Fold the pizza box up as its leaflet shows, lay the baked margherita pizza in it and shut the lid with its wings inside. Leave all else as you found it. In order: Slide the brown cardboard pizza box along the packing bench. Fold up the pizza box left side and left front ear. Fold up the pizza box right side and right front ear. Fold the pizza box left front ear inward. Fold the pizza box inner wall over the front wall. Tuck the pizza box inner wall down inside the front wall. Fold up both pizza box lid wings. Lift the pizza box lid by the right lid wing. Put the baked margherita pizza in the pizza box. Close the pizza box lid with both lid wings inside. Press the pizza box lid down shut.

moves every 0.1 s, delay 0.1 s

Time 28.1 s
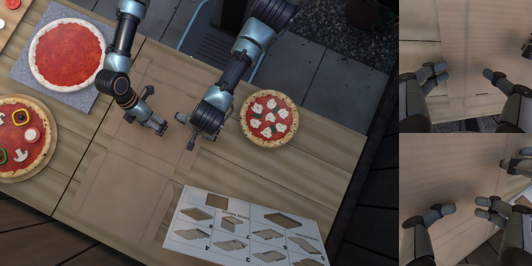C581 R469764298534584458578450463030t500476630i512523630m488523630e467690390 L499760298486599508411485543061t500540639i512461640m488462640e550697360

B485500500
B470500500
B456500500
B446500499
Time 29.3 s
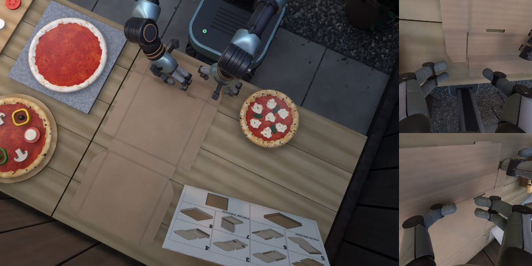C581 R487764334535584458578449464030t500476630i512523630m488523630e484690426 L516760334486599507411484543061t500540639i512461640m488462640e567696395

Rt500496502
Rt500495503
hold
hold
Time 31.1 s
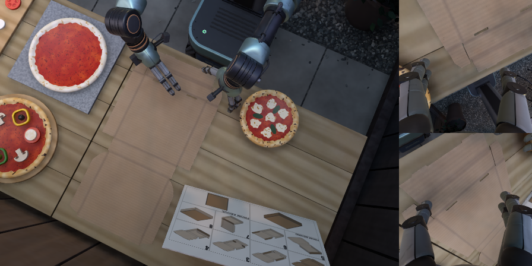C581 R476753338530590468551457426126t500427646i512572647m488572647e482692429 L519752328481598510440481578126t500575646i512427647m488426646e570695390

R489500507507512499500 L499499496497514503500
R490501507507513498500 L499500496497514503500
R490500507507513498500 L499501496497514503500
R490499507507513498500 L499500496498514502500
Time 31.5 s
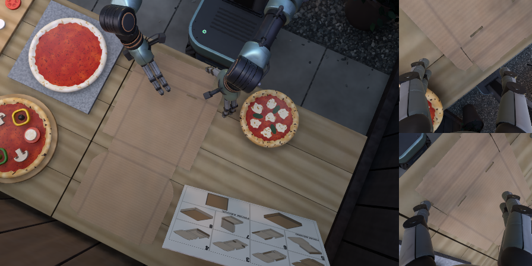C581 R472753341526592472535464413126t500425645i512574646m488574646e480692430 L519752326480597510459482590126t500575646i512426646m488426646e570694387

R490499506507513498500 L499500496498515502500
R491500506507512499500 L499500496497514503500
R491501506507513499500 L499501496497514503500
R492501506507513498500 L499501497497514503500
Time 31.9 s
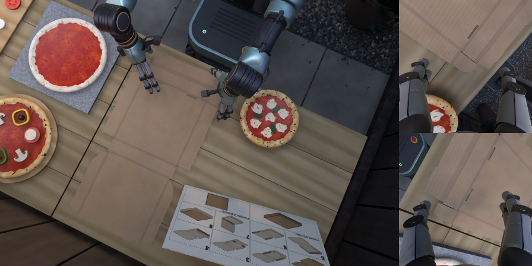C581 R467753343524595478513475404126t500425645i512574647m488574647e478692429 L518753323478597511483485597126t500575646i512426647m488426646e570692384

R492501506507512498500 L498501497497514503500
R492501505507512499500 L499501497498514502500
R492501504507513499500 L499501498498514502500
R493502504506513499500 L499503498497514502500
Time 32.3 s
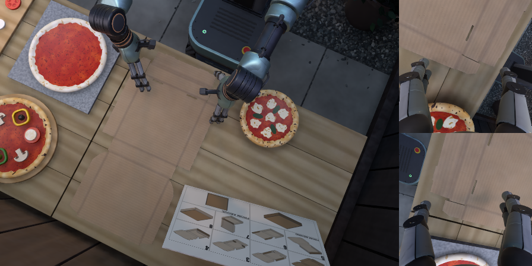C581 R463754345523596484494485401126t500425645i512574647m488574647e476690428 L518754321477596513505488599126t500575646i512426647m488426646e569689381

R494504505506513499500 L499504498496514502500
R494506505506513499500 L499506499496514502500
R493508504506514500500 L499508499496514502500
R494510503506514500500 L499509499496514502500
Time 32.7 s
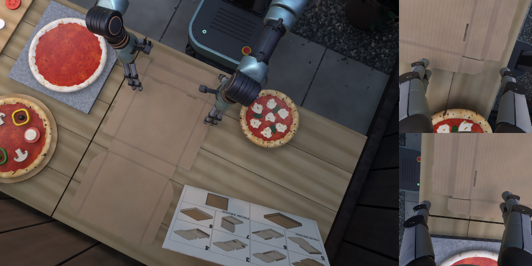C581 R460757346522597489474495404126t500425645i512574647m488574647e473689427 L518756320477596513527493596126t500575646i512426647m488426646e568687379

R495511503506512500500 L499510500497513502500
R497508502503507500500 L499507501498508502500
R499505502 L500505501
R501504502 L501505502
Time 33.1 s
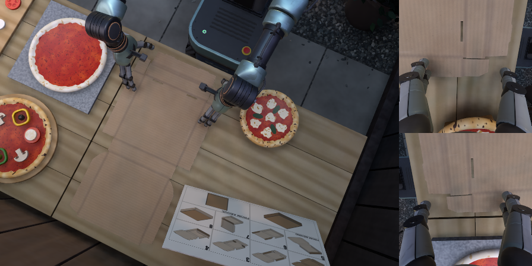C581 R457762346521598493458503409126t500425645i512574647m488574647e471686424 L517761319476596513544499590126t500575646i512426647m488426646e567684376

R501504501500500500500 L501503502
L501502502
hold
hold
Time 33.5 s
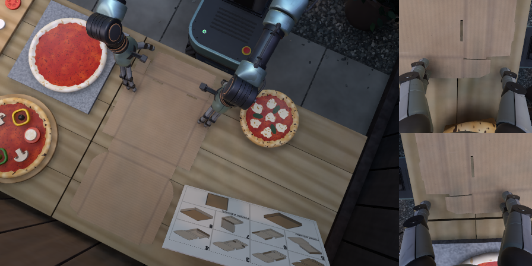C581 R457763346521598493457503410126t500425645i512574647m488574647e471684423 L517762319476596512544500590126t500575646i512426647m488426646e567684375

hold
Rm500499500
R501500501
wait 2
R502501501
R502502501m500499501 L501502503
R504502507 L504502508
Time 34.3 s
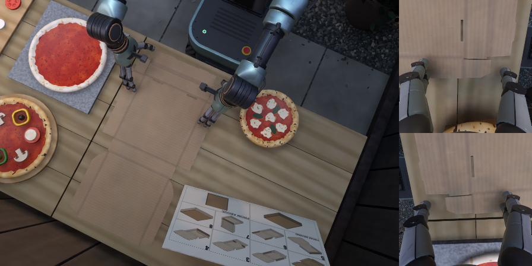C581 R457764346520598493457502410126t500425645i512574647m488574646e471685423 L517762319475596512544500590126t500575646i512426647m488426646e567684376

R507502513 L506502513m500500501
R508501516 L508501517
R509500517m500494502 L509500518m500505503
R509500518m500493503 L508499518m500507503
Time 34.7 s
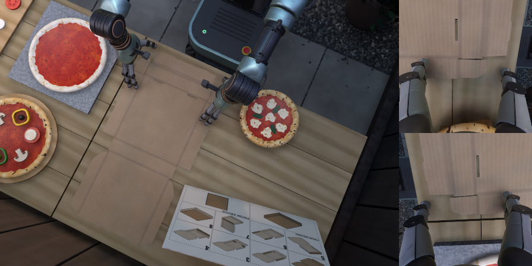C581 R459764349520598492457501410126t500425645i512574647m488579645e474690429 L519763322476596512544500590126t500575646i512426647m488421645e569690381

R507500516m500492503 L506500516m500508503
R504501510 L504500510m500508503
Rm500493503 L502501505
R501501502m500493503 Lm500507502
